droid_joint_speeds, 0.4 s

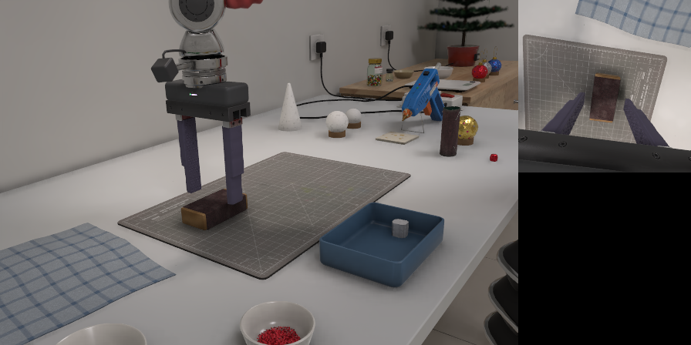R joints 3 61 50 0 69 -48, 778 -43 49, 0 0 -100, 71 -71 0, 77. Camera 770 669 314, -9 -94 -32, -99 11 -5

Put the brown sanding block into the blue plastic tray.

[0.00, 0.08, -0.01, 0.00, -0.07, 0.00, 0.67]
